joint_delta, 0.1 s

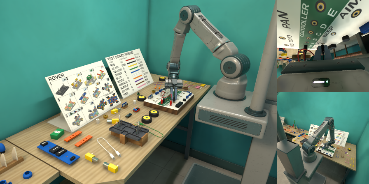R joints 16 48 -6 119 36 56 -173, 375 -20 62, -35 60 -72, -87 -49 1, 10. Torso joints 537. Base. Camera -73 1168 609, 47 -80 -38, -85 -52 2

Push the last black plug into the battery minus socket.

R508502509501494494504490 T499 B500500500
